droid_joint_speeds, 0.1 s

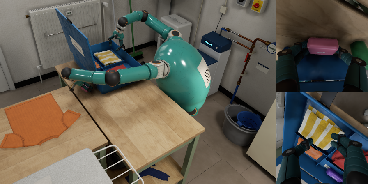R joints 132 51 -69 104 90 -97 -98, 531 -38 932, 31 0 -95, -95 0 -31, 47, tips 0 -33 146, 12 31 147, -12 31 147. L joints 115 86 -92 62 -40 92 -18, 548 390 826, -16 -55 -82, 96 -29 0, 69, tips 0 45 145, 12 -41 147, -12 -42 147. Torso joints 303. Base. Camera -235 1530 1925, 25 -72 -64, -93 -36 4

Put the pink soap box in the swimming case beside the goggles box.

[0.00, 0.01, 0.00, 0.01, 0.00, 0.00, 0.01, 0.63, 0.000, 0.000, 0.000, 0.000, 0.000, 0.000, 0.000, 0.000, 0.000, 0.13, 0.05, 0.05, -0.05, -0.04, 0.19, 0.06, 0.57, 0.000, 0.000, 0.000, 0.000, 0.000, 0.000, 0.000, 0.000, 0.000, 0.000, 0.000, 0.000, 0.00]
